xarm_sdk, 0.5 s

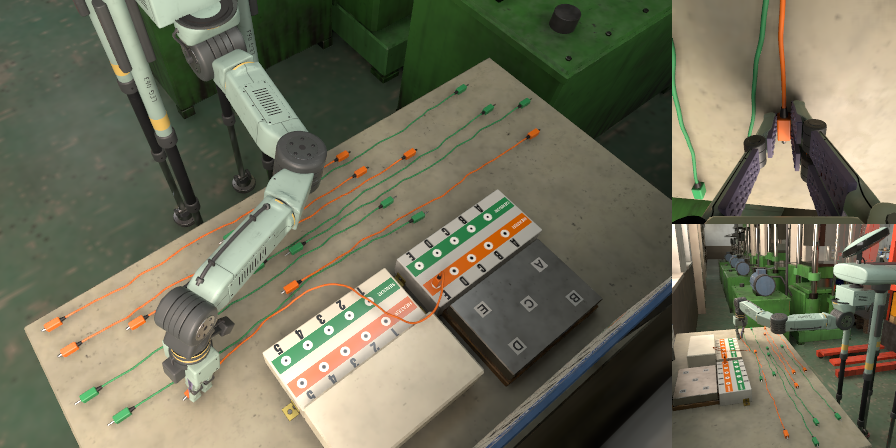R 765 -392 22, 4 -20 -98, 98 20 0, 13. Base. Camera 1114 -344 1009, -41 32 -86, 60 80 1
arm.set_servo_cartesian([765.1, -391.6, 21.7, 179.9, 11.9, 101.4])
arm.set_gripper_position(93)
base.move(0.0, 0.0, 0.0)

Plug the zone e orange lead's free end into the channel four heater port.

arm.set_servo_cartesian([767.1, -381.5, 63.9, 179.1, 10.7, 98.3])
arm.set_gripper_position(0)
